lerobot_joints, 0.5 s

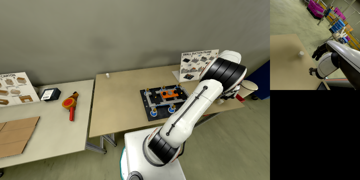R joints 55 37 74 -65 92 79, 319 -608 141, 0 2 -100, -87 -49 -1, 46, tips 21 33 177, 34 100 178, 9 100 178, -14 57 94, -30 56 85. Torso joints 514. Base. Camera 16 140 726, 62 -12 -78, -19 -98 0
{"j1.pos": 55.3, "j2.pos": 37.0, "j3.pos": 73.9, "j4.pos": -64.8, "j5.pos": 92.1, "j6.pos": 79.2, "grip.pos": 34, "thumb_x.pos": 21.0, "thumb_y.pos": 33.1, "thumb_z.pos": 176.5, "index_x.pos": 33.9, "index_y.pos": 100.0, "index_z.pos": 177.6, "middle_x.pos": 9.0, "middle_y.pos": 100.3, "middle_z.pos": 177.8, "ring_x.pos": -13.6, "ring_y.pos": 56.9, "ring_z.pos": 93.8, "little_x.pos": -30.0, "little_y.pos": 55.7, "little_z.pos": 84.7, "t1.pos": 514.3, "forward.pos": 0.0, "left.pos": 0.0, "turn_left.pos": 0.0}

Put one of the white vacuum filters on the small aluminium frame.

{"j1.pos": 61.5, "j2.pos": 41.8, "j3.pos": 72.9, "j4.pos": -60.1, "j5.pos": 68.2, "j6.pos": 71.0, "grip.pos": 34, "thumb_x.pos": 21.1, "thumb_y.pos": 33.1, "thumb_z.pos": 176.5, "index_x.pos": 33.8, "index_y.pos": 100.1, "index_z.pos": 177.6, "middle_x.pos": 9.0, "middle_y.pos": 100.4, "middle_z.pos": 177.8, "ring_x.pos": -13.6, "ring_y.pos": 56.9, "ring_z.pos": 93.9, "little_x.pos": -29.4, "little_y.pos": 54.9, "little_z.pos": 84.1, "t1.pos": 514.3, "forward.pos": 0.0, "left.pos": -0.1, "turn_left.pos": 0.0}
